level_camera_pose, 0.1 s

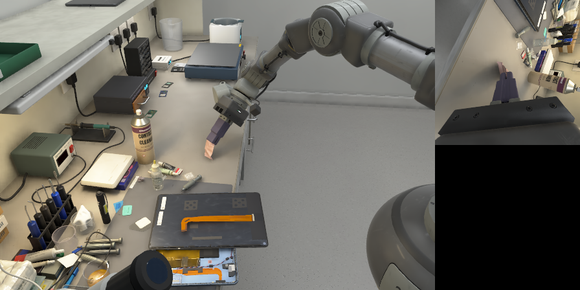R -21 545 847, -56 71 -43, -56 -71 -43, 2. Camera 1348, -1 56 83, 100 1 0
R495636462444571457444429457002

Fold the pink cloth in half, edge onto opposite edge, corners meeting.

R500640466444571457444429457000
